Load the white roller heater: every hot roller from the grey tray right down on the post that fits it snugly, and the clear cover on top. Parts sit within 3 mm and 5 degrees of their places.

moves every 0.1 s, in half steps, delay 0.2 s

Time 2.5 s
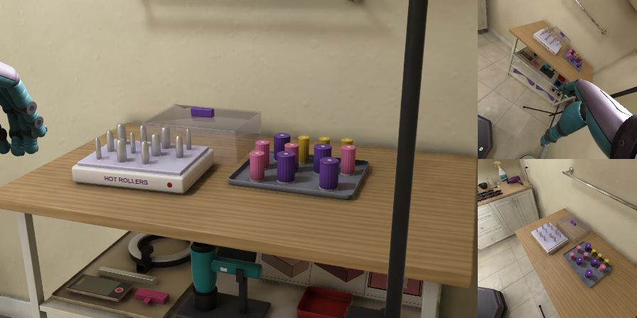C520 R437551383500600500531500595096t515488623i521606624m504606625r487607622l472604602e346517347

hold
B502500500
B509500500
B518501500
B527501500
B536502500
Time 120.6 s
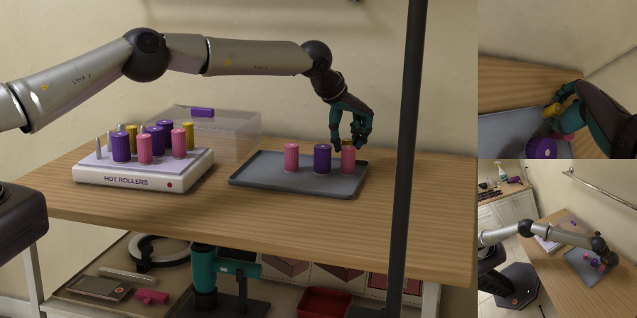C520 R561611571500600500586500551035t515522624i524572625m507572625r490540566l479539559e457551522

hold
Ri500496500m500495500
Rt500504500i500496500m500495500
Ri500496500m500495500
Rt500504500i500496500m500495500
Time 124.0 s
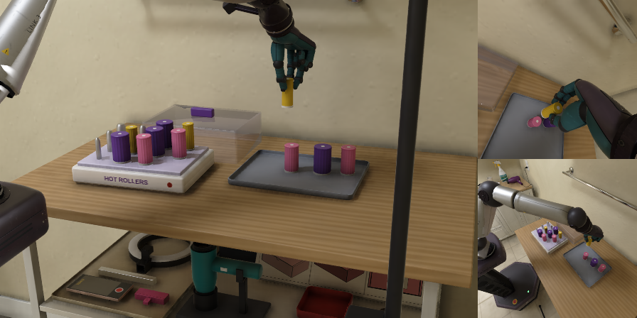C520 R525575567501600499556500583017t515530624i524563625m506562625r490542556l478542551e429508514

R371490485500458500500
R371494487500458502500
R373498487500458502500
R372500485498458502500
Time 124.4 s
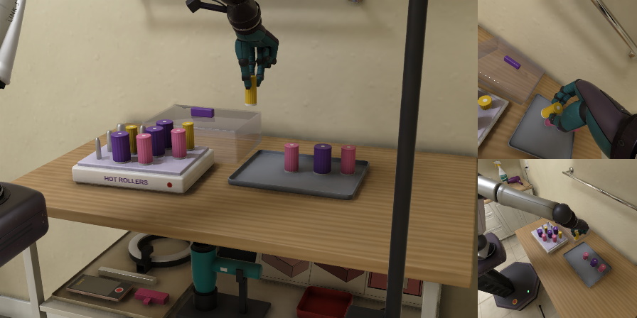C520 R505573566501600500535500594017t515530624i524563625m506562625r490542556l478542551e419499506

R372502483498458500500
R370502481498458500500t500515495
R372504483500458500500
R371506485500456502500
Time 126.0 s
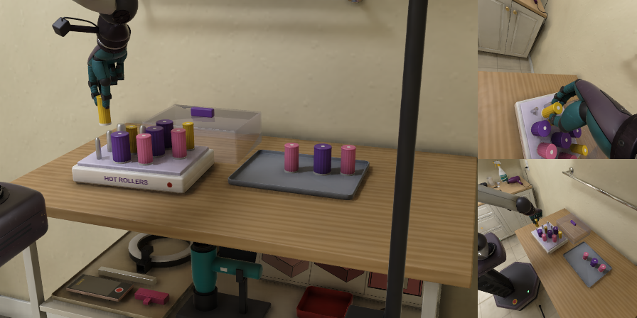C520 R427581558500600499454501589017t515530624i524563625m506562625r490542556l478542551e393486478

hold
R498502498502500500500
hold
hold
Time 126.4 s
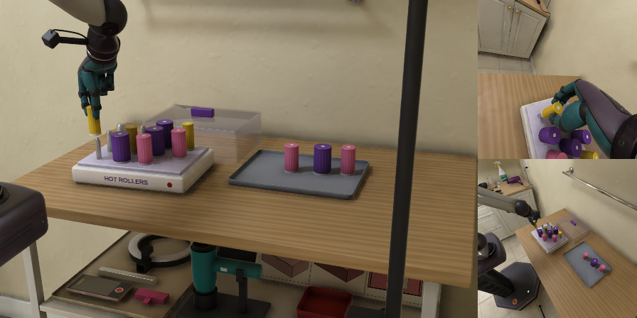C520 R423586558500600499454501589017t515530624i524563625m506562625r490542556l478542551e393486478

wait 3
R502500500
R504500499
hold
hold
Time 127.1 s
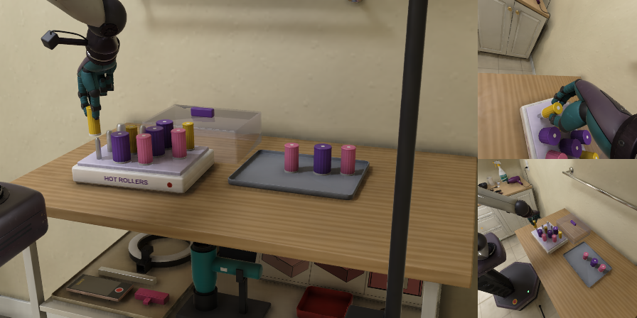C520 R423586558500600500454500589017t515530624i524563625m506562625r490542556l478542551e393486478

R502500498
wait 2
R500500500
R501502504502500502500
R499506504
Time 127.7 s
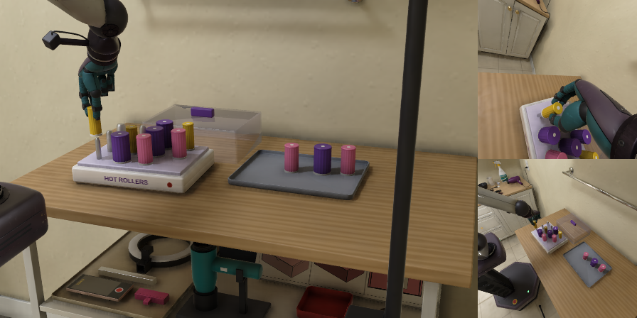C520 R423586558500600500454500589017t515530624i524563625m506562625r490542556l478542551e393486478

R501510504
R500514502
R500516500
R500516498
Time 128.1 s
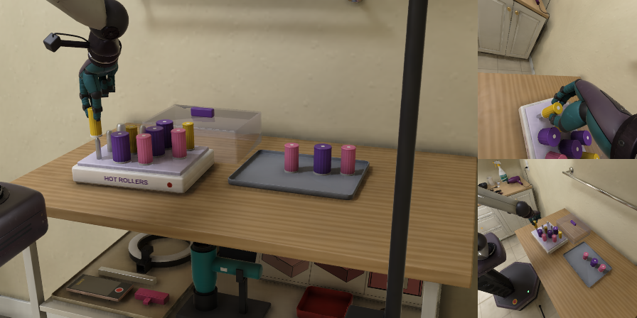C520 R423588559499600501454499589017t515530624i524563625m506562625r490542556l478542551e394486479

R500516498
R500514498
R500514498
R502514498
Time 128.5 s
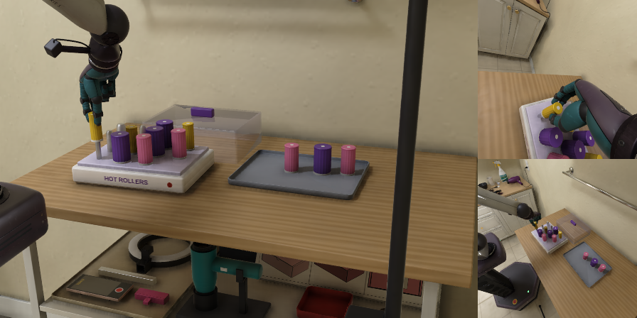C520 R423590559499600501454499589017t515530624i524563625m506562625r490542556l478542551e395486481

R502516498
R502516500
R500516500
R500514500
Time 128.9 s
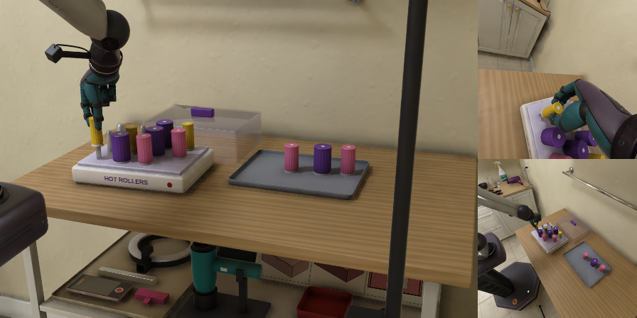C520 R423593559499600501454499589017t515530624i524563625m506562625r490542556l478542551e396486483

R500514498
R500514498
R500514500
R500514500
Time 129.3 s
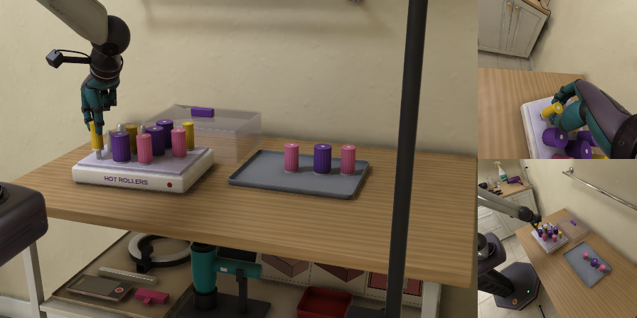C520 R424595559499600501454499589017t515530624i524563625m506562625r490542556l478542551e397487484

R500514498
R500514498
R500514498
R502514498
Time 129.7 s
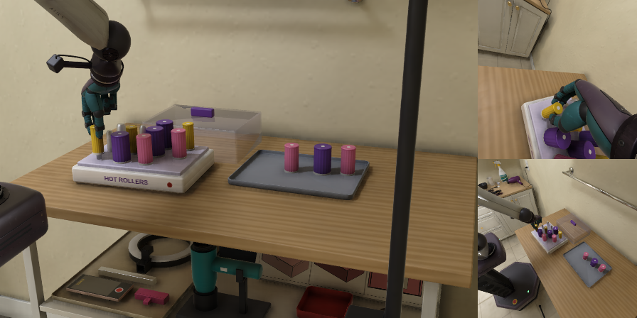C520 R423598559499600501454499589017t514530624i524563625m506561625r490542556l478542551e398487486

R502514498e501502516
R502514498
R500514498
R500512498t501515496i499491497
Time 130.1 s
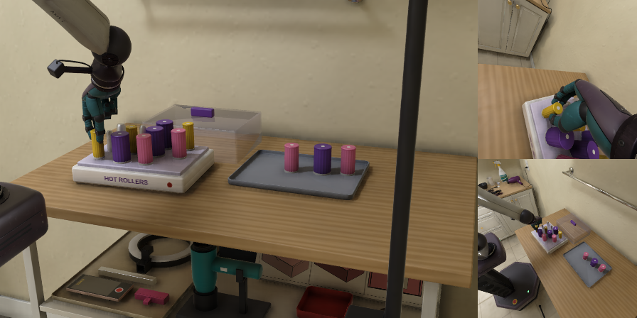C520 R424600559499600501454499589017t514530624i524563625m506561625r490542556l478542551e399488487

R500498498
hold
hold
hold
